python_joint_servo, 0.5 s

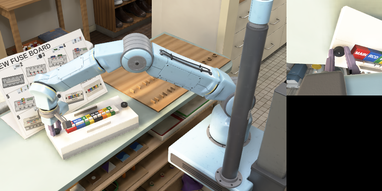R joints -54 53 -10 66 -11 71 8, 486 490 78, 0 0 -100, 27 -96 0, 23. Torso joints 531. Base. Camera -423 960 948, 56 -58 -59, -72 -69 -1
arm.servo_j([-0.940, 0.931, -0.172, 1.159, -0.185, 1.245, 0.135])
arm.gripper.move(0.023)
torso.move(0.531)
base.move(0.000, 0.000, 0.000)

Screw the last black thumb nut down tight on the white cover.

arm.servo_j([-1.060, 0.985, -0.460, 1.127, 0.052, 1.313, 0.984])
arm.gripper.move(0.000)
